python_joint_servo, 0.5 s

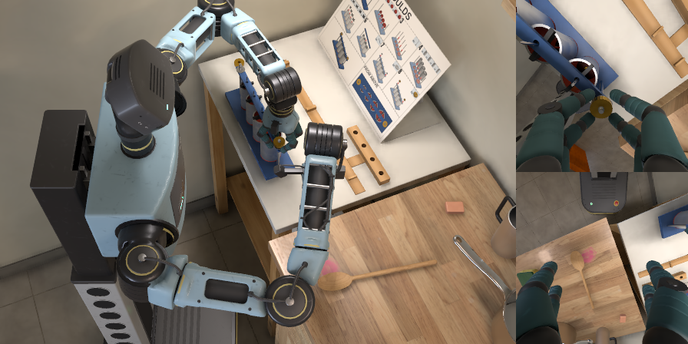R joints 85 17 -65 100 89 -114 -8, 411 -18 268, 0 0 -100, 0 100 0, 112, tips 19 -66 131, 19 66 131, -19 66 131, -19 -66 131. L joints 58 68 -61 136 -99 97 41, 345 224 139, 0 0 -100, 92 -39 0, 18, tips 18 18 131, 19 -17 131, -19 -17 131, -19 17 131. Torso joints 773. Base. Camera 276 -747 1550, 1 53 -85, 100 -1 0
right.servo_j([1.481, 0.292, -1.142, 1.743, 1.549, -1.983, -0.145])
right.gripper.move(0.112)
right.move_thumb(0.019, -0.066, 0.131)
right.move_index(0.019, 0.066, 0.131)
right.move_middle(-0.019, 0.066, 0.131)
right.move_ring(-0.019, -0.066, 0.131)
left.servo_j([1.017, 1.193, -1.070, 2.367, -1.726, 1.693, 0.708])
left.gripper.move(0.018)
left.move_thumb(0.018, 0.018, 0.131)
left.move_index(0.019, -0.017, 0.131)
left.move_middle(-0.019, -0.017, 0.131)
left.move_ring(-0.019, 0.017, 0.131)
torso.move(0.773)
base.move(0.000, 0.000, 0.000)

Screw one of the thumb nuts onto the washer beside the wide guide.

left.servo_j([0.990, 1.184, -1.040, 2.368, -1.733, 1.708, 2.010])
left.move_thumb(0.018, 0.017, 0.131)
